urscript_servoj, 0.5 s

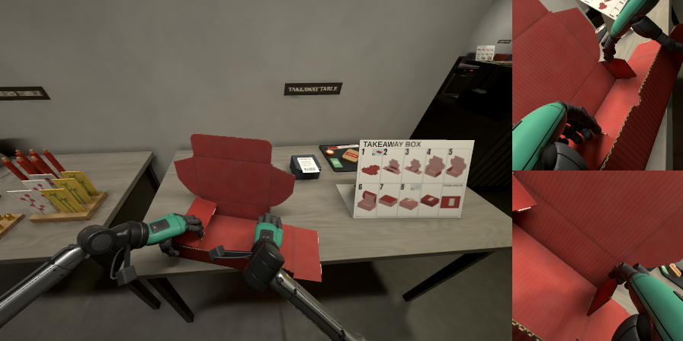R joints 6 16 -46 120 -27 -86 58, 397 -51 844, 15 -4 -99, 96 -22 16, 96, tips 15 -37 106, 21 130 107, 4 131 108, -12 131 105, -30 124 85. L joints 2 54 -19 117 73 -45 -32, 414 166 864, 14 -19 -97, -57 79 -23, 66, tips 15 -6 124, 21 -87 125, 4 -88 125, -13 -90 122, -28 -89 109. Torso joints 301. Base. Head -5 35. Camera 117 -7 1368, 77 -7 -63, -9 -100 1
servoj([0.1028, 0.2802, -0.8034, 2.1026, -0.4750, -1.5092, 1.0132]) # right
rq_move(0) # right
set_thumb([0.015, -0.037, 0.106]) # right
set_index([0.021, 0.130, 0.107]) # right
set_middle([0.004, 0.131, 0.108]) # right
set_ring([-0.012, 0.131, 0.105]) # right
set_little([-0.030, 0.124, 0.085]) # right
servoj([0.0394, 0.9492, -0.3267, 2.0494, 1.2810, -0.7821, -0.5528]) # left
rq_move(79) # left
set_thumb([0.015, -0.006, 0.124]) # left
set_index([0.021, -0.087, 0.125]) # left
set_middle([0.004, -0.088, 0.125]) # left
set_ring([-0.013, -0.090, 0.122]) # left
set_little([-0.028, -0.089, 0.109]) # left
set_torso([0.301])
set_base([0.000, 0.000, 0.0000])
set_head([-0.0858, 0.6120])

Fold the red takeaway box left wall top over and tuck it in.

servoj([0.1128, 0.2742, -0.7883, 2.0923, -0.4481, -1.5128, 0.9995]) # right
set_thumb([0.015, -0.032, 0.110]) # right
set_index([0.021, 0.127, 0.109]) # right
set_middle([0.004, 0.129, 0.109]) # right
set_ring([-0.012, 0.125, 0.109]) # right
set_little([-0.029, 0.122, 0.088]) # right
servoj([0.1562, 0.9515, -0.3693, 1.9555, 1.4379, -0.9272, -0.7601]) # left
rq_move(40) # left
set_thumb([0.015, 0.001, 0.124]) # left
set_index([0.021, -0.094, 0.125]) # left
set_middle([0.004, -0.098, 0.125]) # left
set_ring([-0.013, -0.094, 0.122]) # left
set_little([-0.028, -0.096, 0.107]) # left
set_base([0.000, 0.000, 0.0001])
